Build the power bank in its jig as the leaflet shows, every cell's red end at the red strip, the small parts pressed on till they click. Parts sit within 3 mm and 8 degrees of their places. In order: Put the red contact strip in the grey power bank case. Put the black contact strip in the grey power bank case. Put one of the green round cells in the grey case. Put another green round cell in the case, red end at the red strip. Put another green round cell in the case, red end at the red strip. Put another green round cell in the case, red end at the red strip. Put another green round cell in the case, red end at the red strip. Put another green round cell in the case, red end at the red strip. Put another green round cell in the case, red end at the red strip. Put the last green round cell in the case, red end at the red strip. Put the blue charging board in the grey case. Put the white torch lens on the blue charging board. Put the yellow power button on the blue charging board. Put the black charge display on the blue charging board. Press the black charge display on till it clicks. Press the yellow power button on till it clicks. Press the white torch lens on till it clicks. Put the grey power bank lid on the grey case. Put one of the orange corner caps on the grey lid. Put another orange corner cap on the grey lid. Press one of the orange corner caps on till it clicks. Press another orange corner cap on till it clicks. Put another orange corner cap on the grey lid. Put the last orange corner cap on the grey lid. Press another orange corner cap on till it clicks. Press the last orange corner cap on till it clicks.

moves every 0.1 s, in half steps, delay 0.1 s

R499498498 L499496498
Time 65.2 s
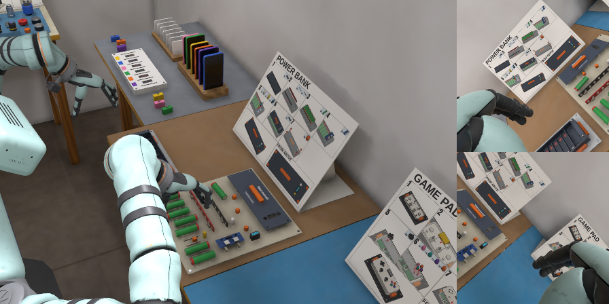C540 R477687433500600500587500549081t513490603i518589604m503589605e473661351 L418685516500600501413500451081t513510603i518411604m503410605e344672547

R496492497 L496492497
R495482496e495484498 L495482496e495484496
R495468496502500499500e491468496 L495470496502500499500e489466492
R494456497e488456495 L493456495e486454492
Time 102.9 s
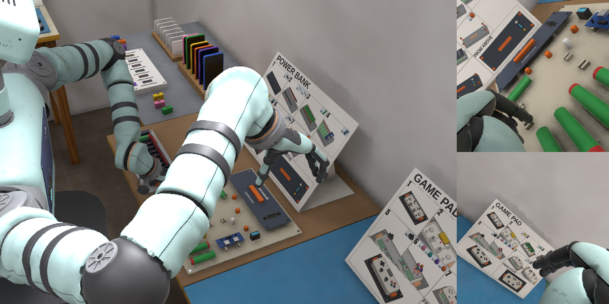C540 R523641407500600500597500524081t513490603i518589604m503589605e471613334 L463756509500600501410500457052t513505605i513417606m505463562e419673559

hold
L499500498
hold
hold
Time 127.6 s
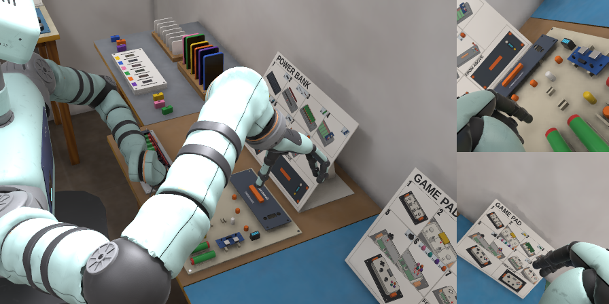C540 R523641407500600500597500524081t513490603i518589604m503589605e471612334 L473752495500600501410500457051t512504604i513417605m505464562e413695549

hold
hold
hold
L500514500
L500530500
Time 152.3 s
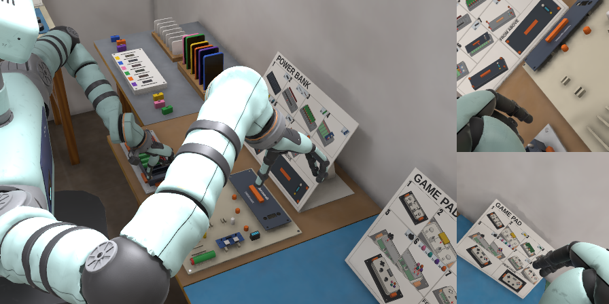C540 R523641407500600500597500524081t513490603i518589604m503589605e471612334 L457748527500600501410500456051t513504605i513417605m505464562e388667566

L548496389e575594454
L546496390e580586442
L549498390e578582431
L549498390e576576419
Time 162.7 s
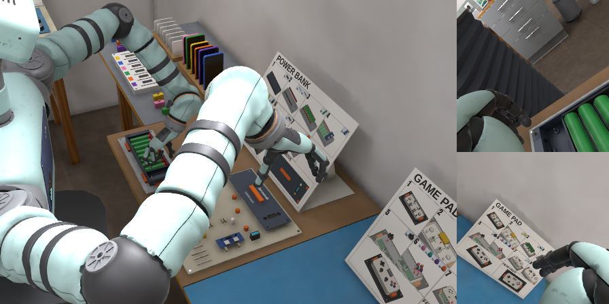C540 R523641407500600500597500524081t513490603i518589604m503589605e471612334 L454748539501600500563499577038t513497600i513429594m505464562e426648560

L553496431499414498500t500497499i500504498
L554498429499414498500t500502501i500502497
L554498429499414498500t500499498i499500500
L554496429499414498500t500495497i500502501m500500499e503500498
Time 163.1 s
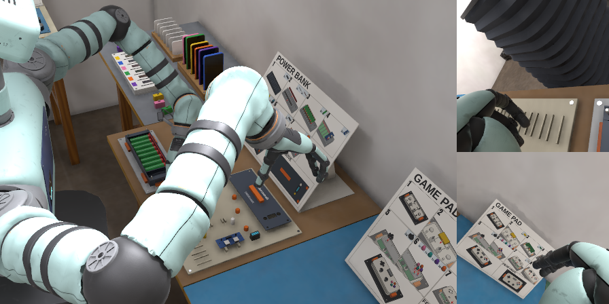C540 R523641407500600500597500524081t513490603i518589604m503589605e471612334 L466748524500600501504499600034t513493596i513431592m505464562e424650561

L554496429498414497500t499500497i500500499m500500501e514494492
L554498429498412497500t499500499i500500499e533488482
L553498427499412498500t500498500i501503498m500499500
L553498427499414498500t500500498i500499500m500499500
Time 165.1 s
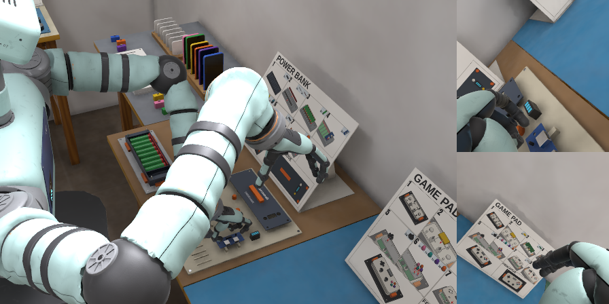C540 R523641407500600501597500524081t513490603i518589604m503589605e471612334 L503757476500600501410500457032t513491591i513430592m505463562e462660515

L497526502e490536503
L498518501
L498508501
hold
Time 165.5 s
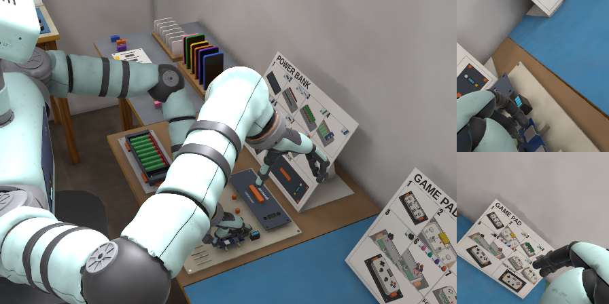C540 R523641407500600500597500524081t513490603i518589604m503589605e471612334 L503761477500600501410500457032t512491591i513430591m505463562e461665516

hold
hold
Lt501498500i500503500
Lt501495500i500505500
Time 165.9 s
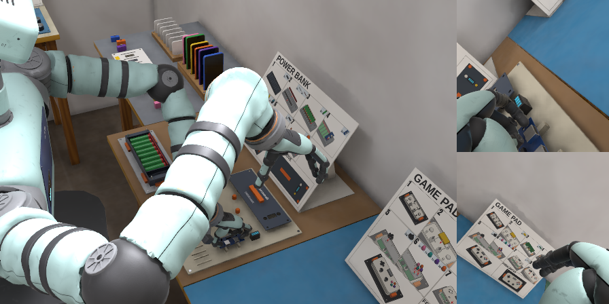C540 R523641407500600500597500524081t513490603i518589604m503589605e471612334 L503761476500600501410500457031t512491591i513430591m505463562e461665516

hold
Lt501495500i501505500
Lt501495500i501505500
hold
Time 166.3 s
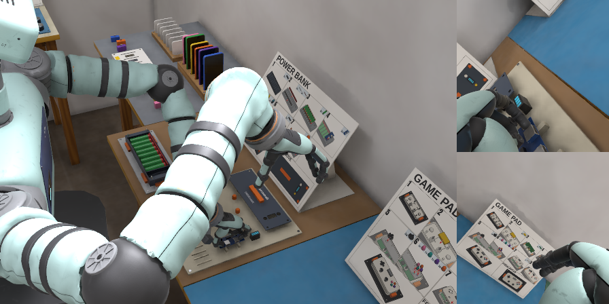C540 R523641407500600500597500524081t513490603i518589604m503589605e471612334 L503761477500600501410500457025t513487591i514436591m505463562e461665516

Li500499500
Lt501500500i500502500
Lt500497499i500505499m500500498
Lt500493499i501509498m500500497
Lt500492499i501509498
Lt501491499i501509498m500500497
hold
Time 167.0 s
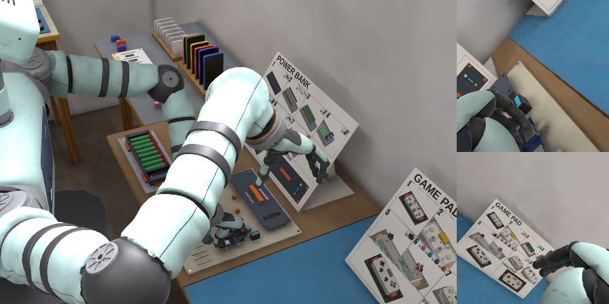C540 R523641407500600500597500524081t513490603i518589604m503589605e471612334 L503761477500600501410500457022t513485590i514438590m505463559e461665516

Lm500500497
L496498500
L496486500
L498472501m500500498
L497458502
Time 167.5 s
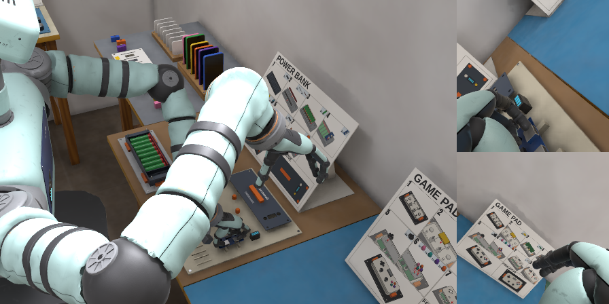C540 R523641407500600500597500524081t513490603i518589604m503589605e471612334 L503759477500600501410500457022t513485591i514438591m506463556e461663516

L492452507
L483462519m500500498
L474474531e493474529
L469486538e490480531
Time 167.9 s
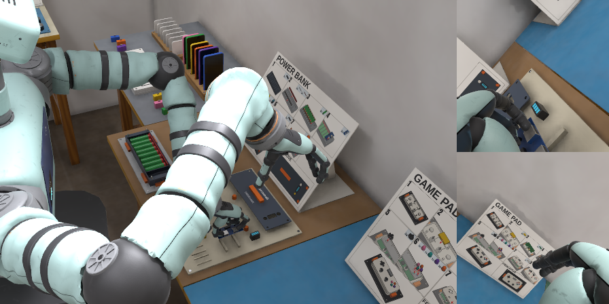C540 R523641407500600501597500524081t513490603i518589604m503589605e471612334 L501751479500600501410501457022t513485591i514438591m506463554e460656522

L469494538
L467496539e478504542
L467498539e471514551
L467498539
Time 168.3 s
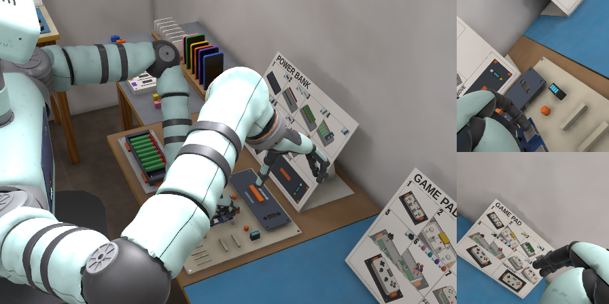C540 R523641407500600500597500524081t513490603i518589604m503589605e471612334 L494750487500600501410500457022t513485591i514438591m506463553e456656531

L467498539
L467498539e469506543
L468498536e462514546
L466498537e465508540
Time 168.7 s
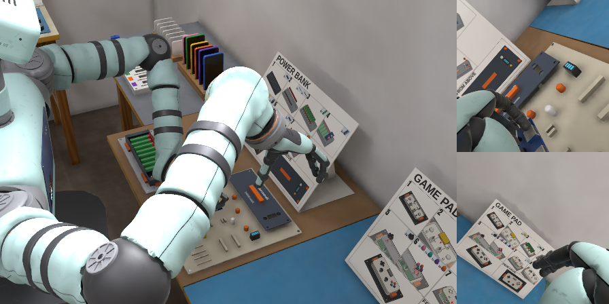C540 R523641407500600500597500524081t513490603i518589604m503589605e471612334 L487750496500600501410500457022t513485591i514438591m506463553e448658541

L465498540e470496533
L467498539
L468498536
L466498537e460502536
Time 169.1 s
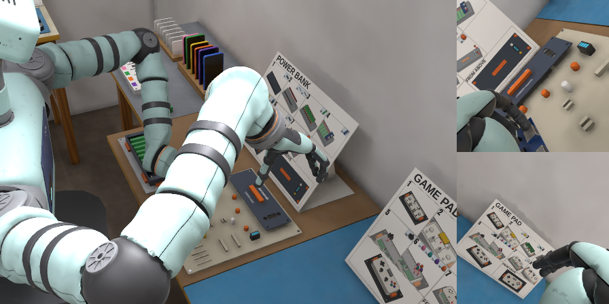C540 R523641407500600500597500524081t513490603i518589604m503589605e471612334 L480750504500600501410500457022t513485591i514438591m506463553e442657548

L467498539e454506537
L467498539
L466498537
L467500539
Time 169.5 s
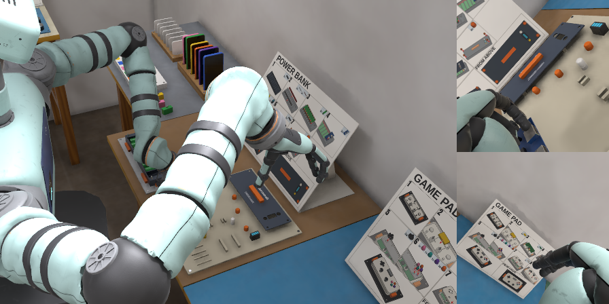C540 R523641407500600500597500524081t513490603i518589604m503589605e471612334 L473750513500600501410500457022t513485591i514438591m506463553e432656556

L469498538
L469498538
L466498537
L466498537
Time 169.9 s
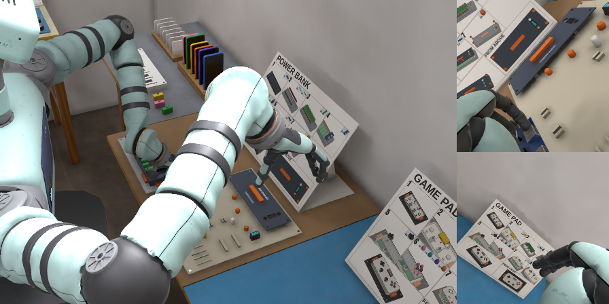C540 R523641407500600500597500524081t513490603i518589604m503589605e471612334 L466750521500600501410500457022t513485591i514438591m506463553e423654561

L466498537e450496521
L466498537t499491497m500499499e451496518
L466498537e459490513
L467498539e463484512
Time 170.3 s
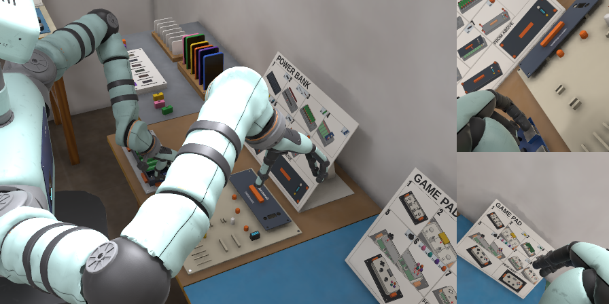C540 R523641407500600500597500524081t513490603i518589604m503589605e471613334 L459751530500600501410500457022t513485591i514438591m506462553e413652565

L469498538e465482511
L469502535500498500500
L472510532
L482520517
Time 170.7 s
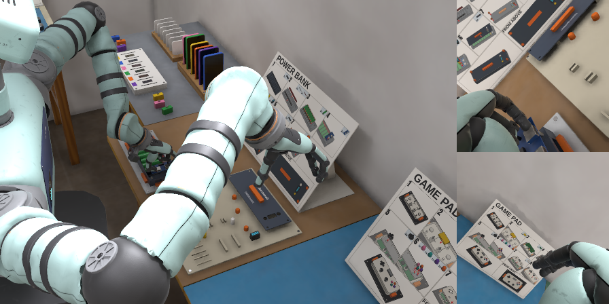C540 R523641407500600500597500524081t513490603i518589604m503589605e471613334 L452751538500600501410500456022t512484591i514438591m506462552e405650567

L493526504
L499516498
L499502498
hold
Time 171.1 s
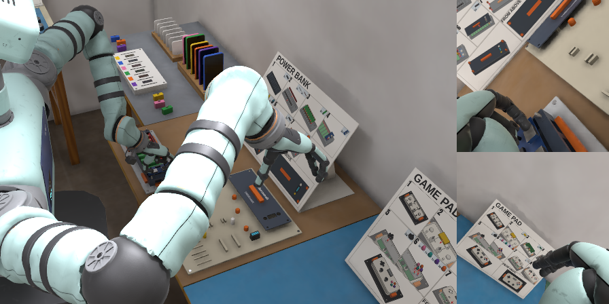C540 R523641407500600500597500524081t513490603i518589604m503589605e471613334 L451756539500600501410500456022t512484591i514438591m506462552e406653567

hold
L498504501497498499500
L499510503495496498500
L499510503495498498500
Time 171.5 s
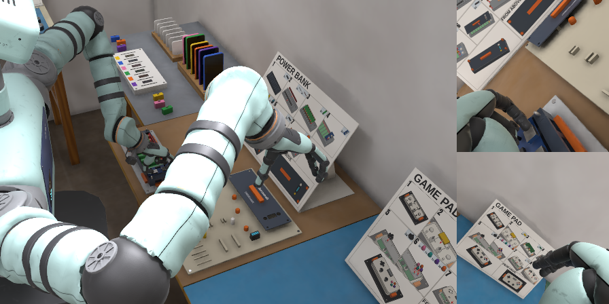C540 R523641407500600500597500524081t513490603i518589604m503589605e471613334 L451757540500600499411500455022t512484591i514438591m506462552e406653567

L501508502
L500504500
hold
Lt502492498
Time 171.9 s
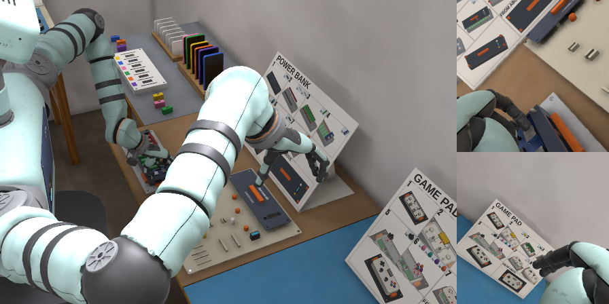C540 R523641407500600500597500524081t513490603i518589604m503589605e471613334 L451759540501600497411499455022t512484591i514438591m506462552e406654567

hold
L497498499t501494498i501507498
Lt499498499i500502499
Lt499500500i500499500
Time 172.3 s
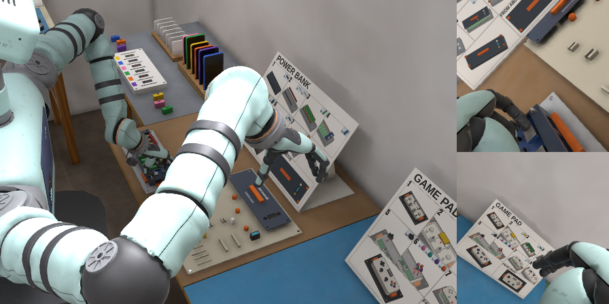C540 R523641407500600500597500524081t513490603i518589604m503589605e471613334 L451759540501600497411499455022t513484591i514438591m506462552e406655567

Lt499502500i500499500
Lt499503500i500498500
Lt498503500i500498500
Lt499504500i499497500
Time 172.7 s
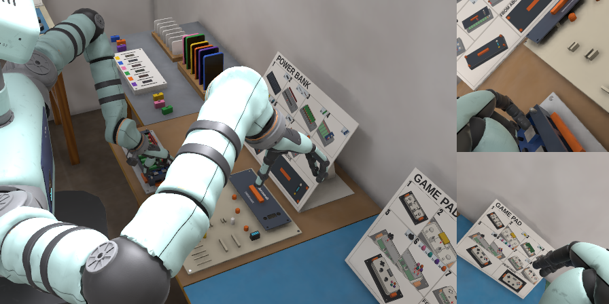C540 R523641407500600500597500524081t513490603i518589604m503589605e471613334 L451759540501600497411499455026t512487591i513435591m506462552e406654567

Lt499504500
Lt498503500
Lt499502500
Lt500502500
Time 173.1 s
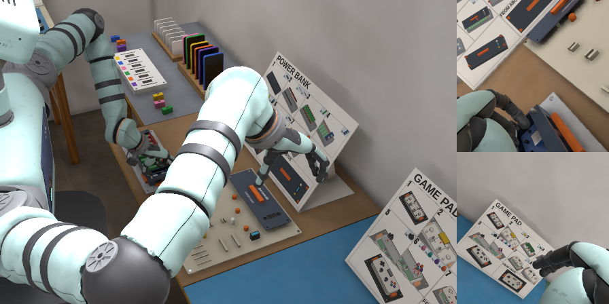C540 R523641407500600500597500524081t513490603i518589604m503589605e471613334 L451759540501600497411499455030t510490591i513433591m506462552e406654567

hold
L497496499
L497492499t501501500
L497484499
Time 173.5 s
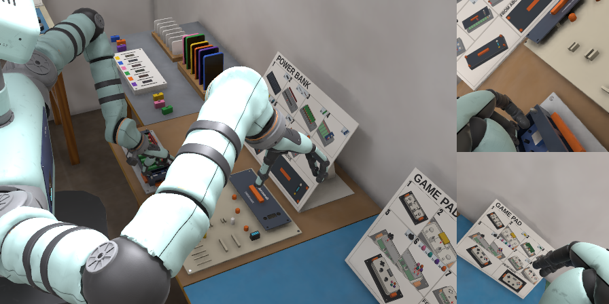C540 R523641407500600500597500524081t513490603i518589604m503589605e471613334 L451759540500600497411499455031t511491591i513433591m506462552e406654567

L499476498t501499500m500501503
L499470498t501498500m500501505
L499470498t501498500
L499476498m500500505e498480501
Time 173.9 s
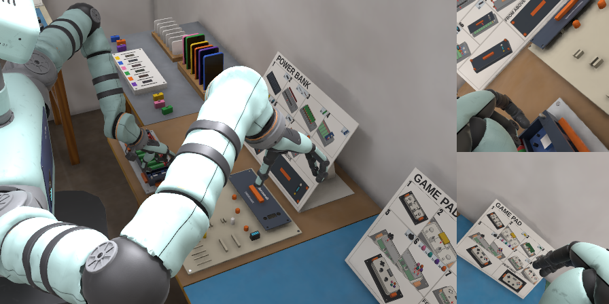C540 R523641407500600500597500524081t513490603i518589604m503589605e471613334 L451753540501600498411500455029t512489591i513433591m506463556e403650567

L497486499m500500505
L498494501t501500500
Lm500500503
hold
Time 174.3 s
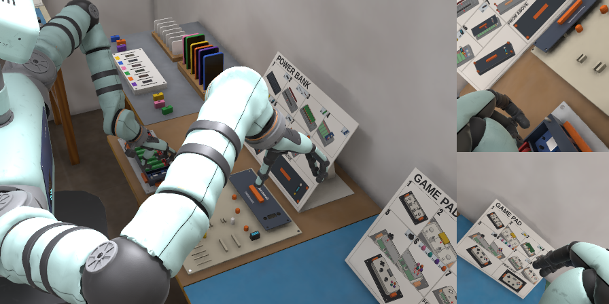C540 R523641407500600500597500524081t513490603i518589604m503589605e471613334 L451752540501600497411499455028t513489591i513433591m506463562e403648567

L499496498
L499494498
L499490498
hold
hold
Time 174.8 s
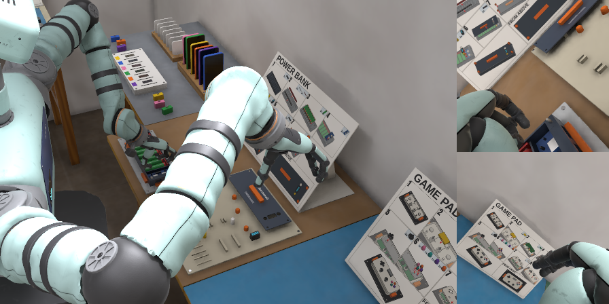C540 R523641407500600500597500524081t513490603i518589604m503589605e471612334 L451751540501600497411499455028t513489591i513433591m506463562e403648567

hold
Lt500500501i500499502
Lt501503506i501494508m499500510
Lt502511511i502486512m498489529
Lt499517511i505481510m499469539
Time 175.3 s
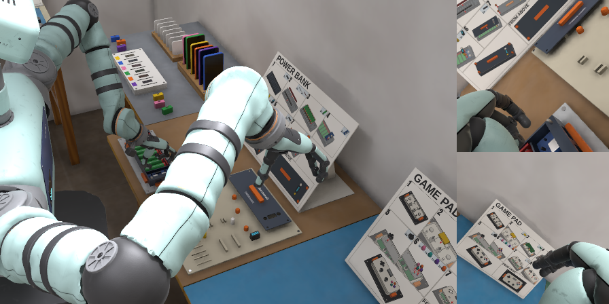C540 R523641407500600500597500524081t513490603i518589604m503589605e471612334 L451751540501600497411499455036t514493597i513425600m505463575e403648567

Lt500517506i506486504m501451531
Lt501511502i505494501m501463515
Lt500504500i503499500m501475502
Lt499502500m501489499
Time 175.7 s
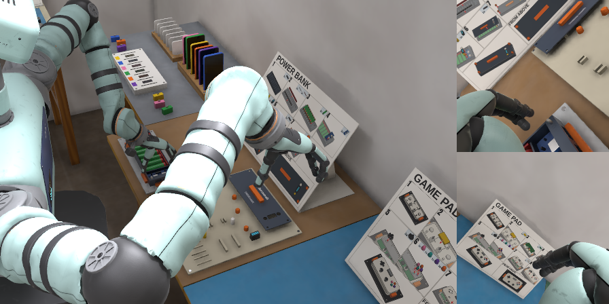C540 R523641407500600500597500524081t513490603i518589604m503589605e471612334 L451751540501600497411499455081t514510604i520412605m505417606e403648567

hold
hold
Lm500499500
L509490491500506500500t500490501i500505501m500506500
L526478476500520500500t500489501i500511501m500512500
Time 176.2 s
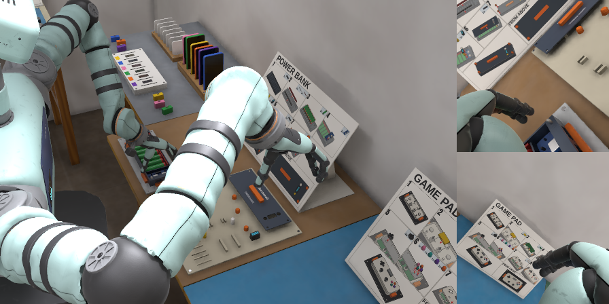C540 R523641407500600500597500524081t513490603i518589604m503589605e471612334 L451751540501600497411499455081t513510603i520411604m506411605e403647567

L547478458502538499500t500488501i500513501m500512500
L569486439502560499500t500488500i500511500m500512500
L583492426502574499500t500488500i500511500m500512500e577494478
L588494424502578499500t500489500i500511500m500512500e594488468
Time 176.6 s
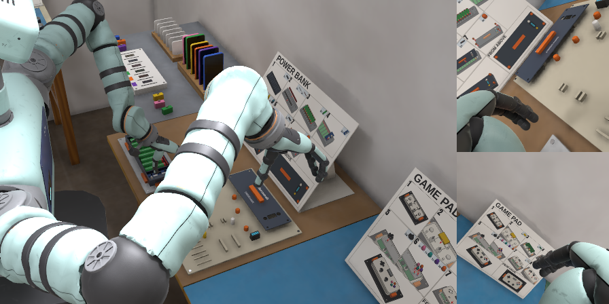C540 R523641407500600500597500524081t513490603i518589604m503589605e471612334 L463748529500600498401500489056t513495605i520426606m506426605e414646565

L590494423500580500500t500489500i500511500m500512500
L588496424500580500500t500490500i500512500m500511500
L589492425501578497500t500499500i500502500m500501500
L588494424501578497500t500493499i500504499m500504499
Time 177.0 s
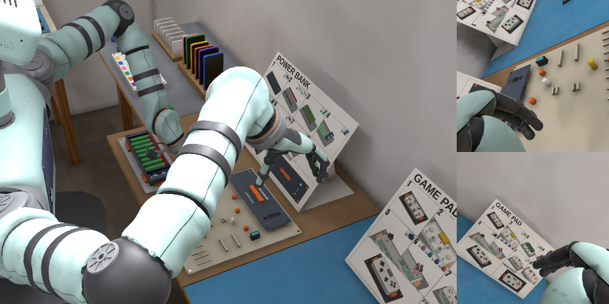C540 R523641407500600500597500524081t513490603i518589604m503589605e471613334 L483747513500600500412500548030t513482605i520440606m506440605e435645554

L583498426502574499500t500497500i500503500m500503500
L571506435500568500500t500497499i500504499m500502499
L553516452499550498500t500492498i499506499m500505499
L528524473499526498500t500499500i500501500m500501500
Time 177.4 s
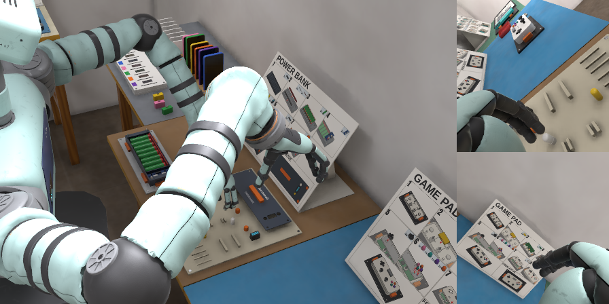C540 R523641407500600500597500524081t513490603i518589604m503589605e471613334 L501749498500600500450500586024t513479604i520443605m506442605e449651541

L511520487500510500500t500495499i500502500m500503500
Lt500503501i500498501m500499501
hold
L496498500i500498500
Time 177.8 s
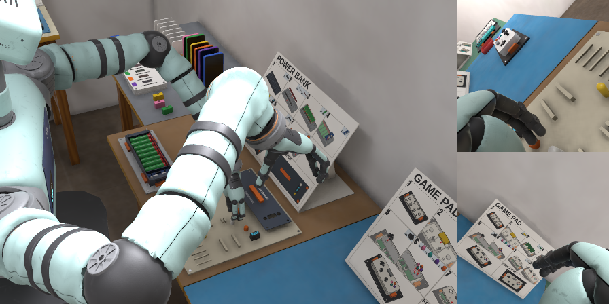C540 R523641407500600500597500524081t513490603i518589604m503589605e471613334 L504752496500600500457500590019t513476604i520444605m506444605e451655538

hold
hold
L500510500
L500522500
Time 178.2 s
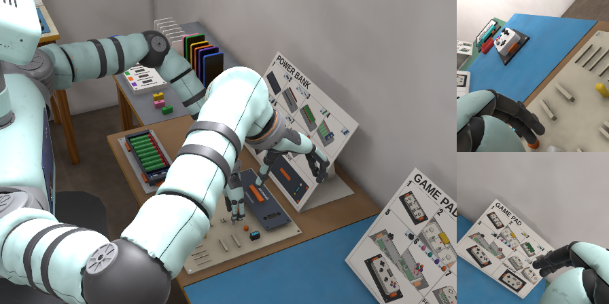C540 R523641407500600500597500524081t513490603i518589604m503589605e471613334 L504753496500600500456500590022t513478604i520443605m506443605e451656538

L500522500
L498516501
L498508501
hold
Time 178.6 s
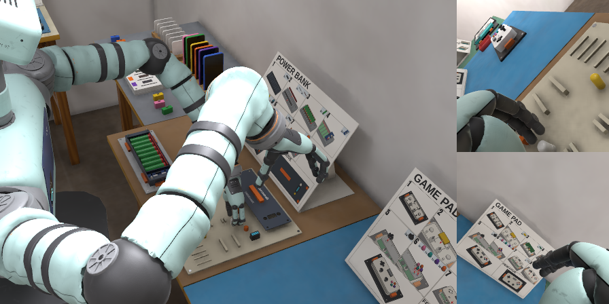C540 R523641407500600500597500524081t513490603i518589604m503589605e471613334 L504758496500600500456500590022t513478604i520443605m506443605e451660537

hold
hold
Lt500495500i500504500m500505500
hold
Li500504500m500505500
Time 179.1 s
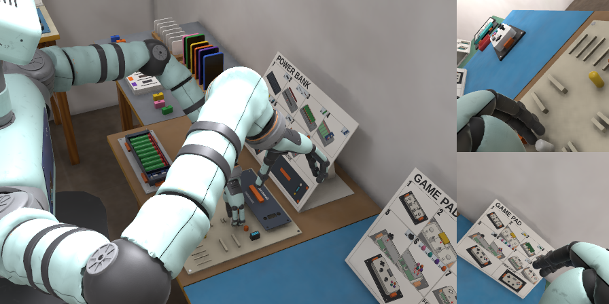C540 R523641407500600500597500524081t513490603i518589604m503589605e471613334 L504758496500600500456500590018t513476604i520445605m506446605e451660537

Lt500496500i500504500m500505500
Lt500496500i500504500m500505500
Li500504500m500505500
Lt500496500i500505500m500505500
